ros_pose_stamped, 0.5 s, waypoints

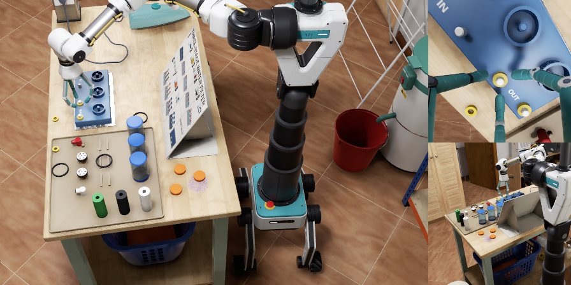R -91 -813 918, 0 0 -100, 87 50 0, 38, tips 0 -25 200, 22 14 200, -22 13 200. Base. Camera 1321 -378 2414, -62 4 -78, 5 100 1
pose: {position: {x: -0.0913, y: -0.8134, z: 0.9179}, orientation: {x: -0.501, y: -0.865, z: -0.001, w: 0.001}}
gripper: {position: 0.0385}
thumb: {thumb_x: 0.0000, thumb_y: -0.0254, thumb_z: 0.1995}
index: {index_x: 0.0224, index_y: 0.0136, index_z: 0.1996}
middle: {middle_x: -0.0216, middle_y: 0.0130, middle_z: 0.1996}
base: {forward: 0.0000, left: 0.0000, turn_left: 0.000}

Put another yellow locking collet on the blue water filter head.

pose: {position: {x: 0.0202, y: -0.8435, z: 0.9454}, orientation: {x: -0.501, y: -0.865, z: 0.000, w: 0.001}}
gripper: {position: 0.0402}
thumb: {thumb_x: 0.0000, thumb_y: -0.0263, thumb_z: 0.1995}
index: {index_x: 0.0230, index_y: 0.0133, index_z: 0.1996}
middle: {middle_x: -0.0228, middle_y: 0.0138, middle_z: 0.1996}
base: {forward: 0.0000, left: -0.0001, turn_left: 0.000}
